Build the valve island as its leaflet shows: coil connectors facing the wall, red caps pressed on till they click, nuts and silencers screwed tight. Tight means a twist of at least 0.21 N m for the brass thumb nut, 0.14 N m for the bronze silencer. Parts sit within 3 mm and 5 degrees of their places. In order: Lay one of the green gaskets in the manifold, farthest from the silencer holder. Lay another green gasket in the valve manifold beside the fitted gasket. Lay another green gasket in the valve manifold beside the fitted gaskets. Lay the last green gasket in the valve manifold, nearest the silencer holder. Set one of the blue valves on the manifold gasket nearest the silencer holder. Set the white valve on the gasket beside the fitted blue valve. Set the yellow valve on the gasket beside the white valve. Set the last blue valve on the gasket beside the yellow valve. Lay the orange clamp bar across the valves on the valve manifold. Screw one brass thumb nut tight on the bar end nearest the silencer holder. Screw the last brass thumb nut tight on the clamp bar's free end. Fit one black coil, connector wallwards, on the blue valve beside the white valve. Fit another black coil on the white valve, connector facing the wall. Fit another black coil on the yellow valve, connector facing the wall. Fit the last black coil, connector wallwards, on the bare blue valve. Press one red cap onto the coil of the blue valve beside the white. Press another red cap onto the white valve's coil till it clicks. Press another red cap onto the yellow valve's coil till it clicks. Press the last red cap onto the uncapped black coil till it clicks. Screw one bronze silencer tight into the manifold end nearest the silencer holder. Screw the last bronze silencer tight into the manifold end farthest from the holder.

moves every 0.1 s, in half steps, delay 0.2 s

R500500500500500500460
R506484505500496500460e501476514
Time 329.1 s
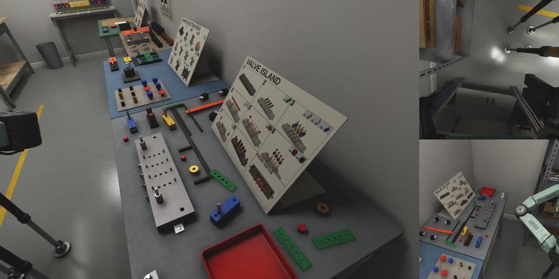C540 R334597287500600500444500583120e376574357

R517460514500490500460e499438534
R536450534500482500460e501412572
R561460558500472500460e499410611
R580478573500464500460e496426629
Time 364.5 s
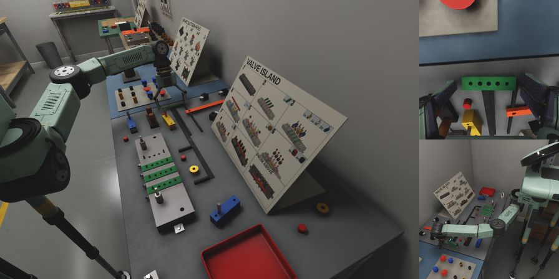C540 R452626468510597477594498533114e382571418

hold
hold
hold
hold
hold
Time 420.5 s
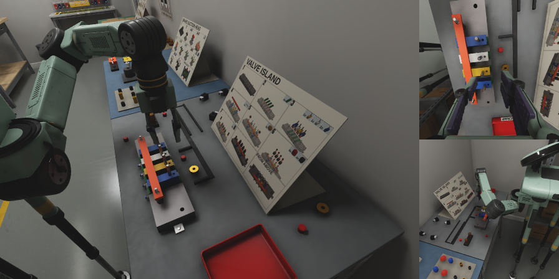C540 R473589363499600501597501525046e401544411

R529596504500518497500e525550520
R516590500500516497500e518552519
R507572501500510497500
R501552498
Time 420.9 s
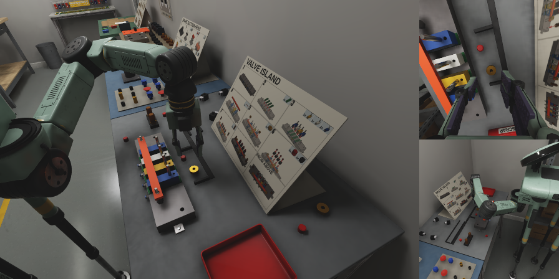C540 R482608365499600500599501512046e408554414

R498526499
R500508500
hold
R500500500
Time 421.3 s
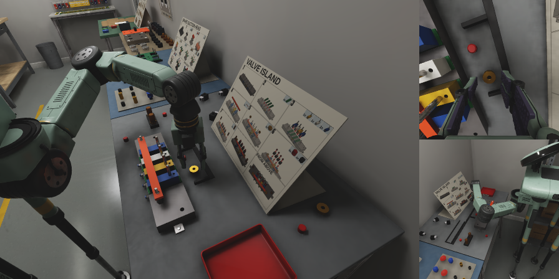C540 R483617365500600500600500509046e408557415

R500502500
R500518500
R500532500
R500528500
R500518500
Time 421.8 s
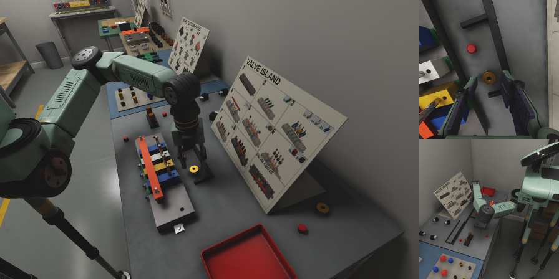C540 R483620365500600500600500509046e409559416

hold
R500502500
R500500500498500499481
hold
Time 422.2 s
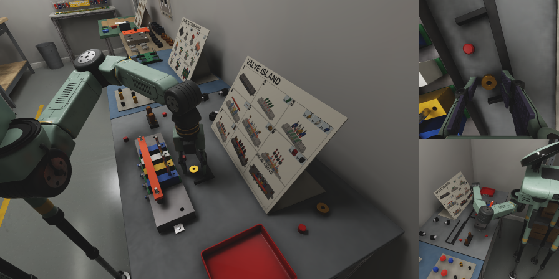C540 R483623365500600500600500509046e409559416

hold
hold
hold
hold
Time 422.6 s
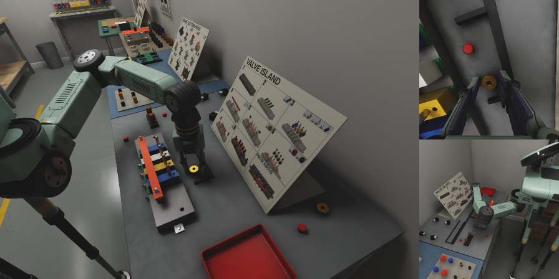C540 R483623365500600499600500509029e408560416

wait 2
R497470500500496500500
R496438502500488500500
R489408506500474500500
R479396511502460501500
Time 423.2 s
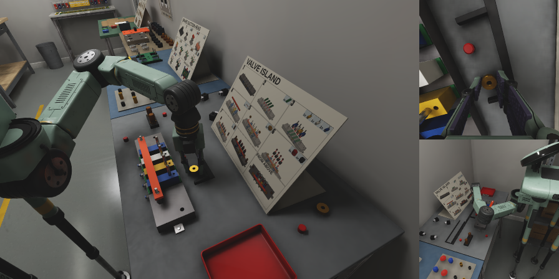C540 R483619365500600499599500512029e407556415

R462396520502454501500e448448481
R444404528500452500500
R422432538499454502500
R407456546499452502500e390506492
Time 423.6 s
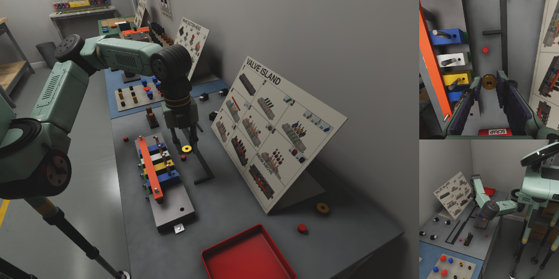C540 R475595369501600500590499543029e396546411

R397482551499454502500e383526491
R396502552499454502500e377528480
R407520546500456503500e386526472
R422534538500462503500e400516463
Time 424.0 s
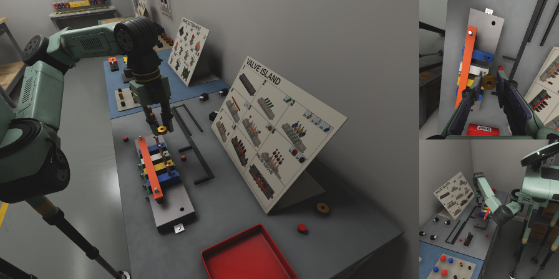C540 R457589378501600500573499568029e370549408

R448544526500476503500e429510469
R475540513502488501500
R492526503
hold
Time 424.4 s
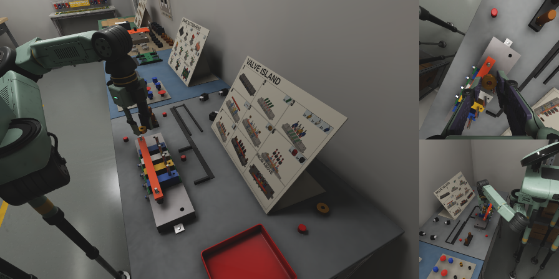C540 R443597384501600500556500583029e355552402

hold
hold
R488502511499500502500
R479504518
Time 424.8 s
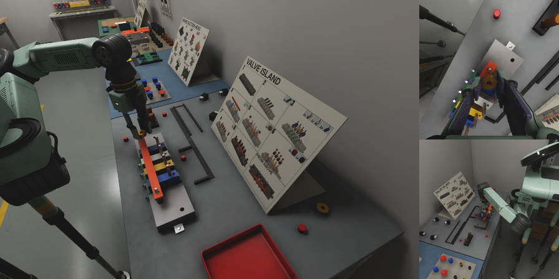C540 R442599384500600500555499584029e354552402

R482504514
R495504503
R500508500
R500510500
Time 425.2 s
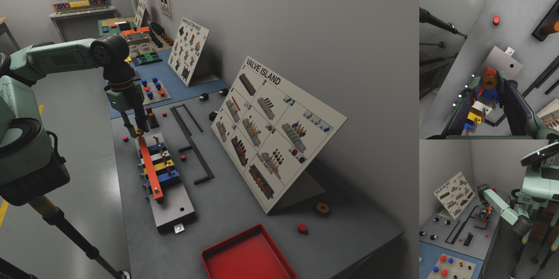C540 R439600387500600500555500584029e351554401

R500512500
R500514500
R500512500
R500508500
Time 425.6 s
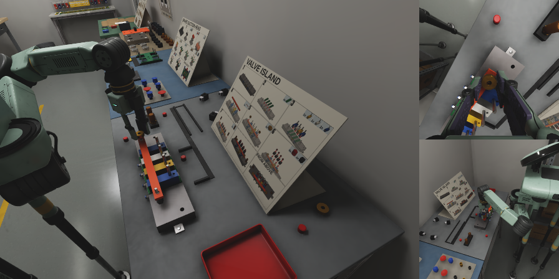C540 R439602387500600500555500584029e351555401

hold
hold
R502502501500538500500e500494497
R502502501500576500500
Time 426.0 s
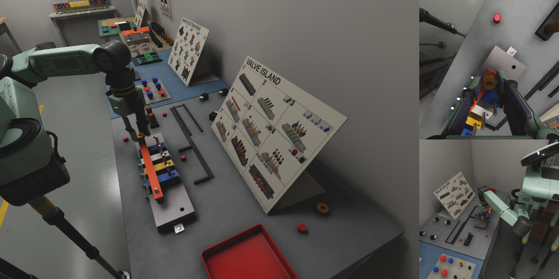C540 R439603387500600500555500584029e351556401

R502502501500602500500e510540522
R500502500500614500500e508528515
R500502500500620500500e500504503
R499502502500620500500e498498499
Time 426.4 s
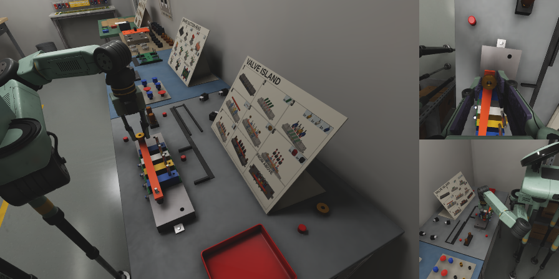C540 R439603387499600500598501520029e352560404

R499502502500622500500e497498497
R499502502500620500500e502506501
R500502500500620500500e499504502
R500502500500620500500e497496497
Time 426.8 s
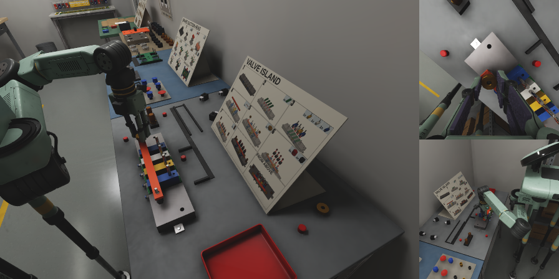C540 R439603387500600500583500444029e352560404

R499502502500622500500e497498497
R499502502500620500500e503508503
R499500502500620500500e499506502
R499500502500622500500e497498497
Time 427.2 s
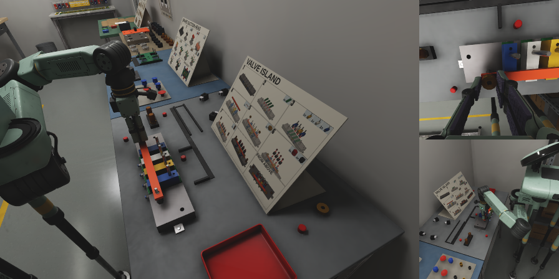C540 R439603387500600500510500401029e352560404

R499500502500622500500e498500499
R499500502500620500500e500502500
R500500503502622501500e499500502
R500500503502618501500e500496500
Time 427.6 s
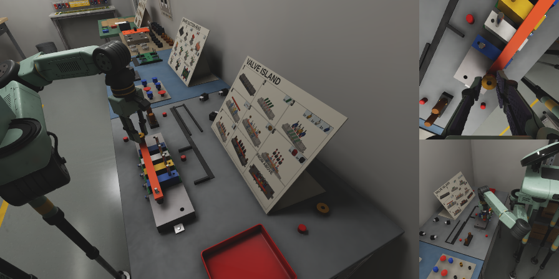C540 R439604387500600500428500431029e352561404

R500500503500622500500e500500500
R500500503500618500500e497502500
R500500503501618498500e500504500
R500500503501620498500e498500499
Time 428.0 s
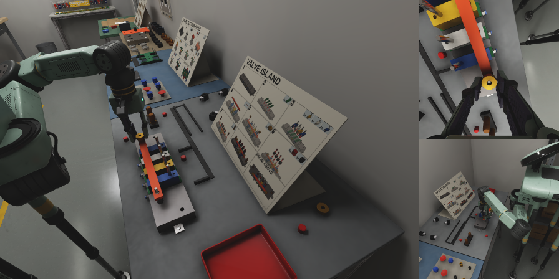C540 R439604387500600499401500511029e352561404

R500500503500620500500e497494497
R500500503500616500500e505512507
R500500503501604498500
R502500501501584498500e514542520
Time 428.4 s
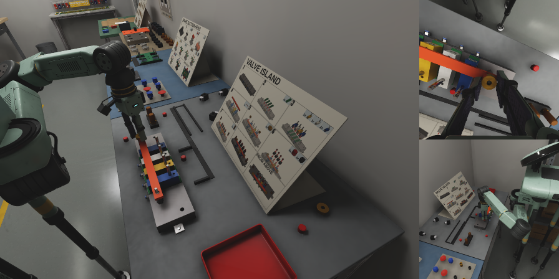C540 R439604387500600499445501583029e352562404

R502500501501548498500
hold
hold
hold
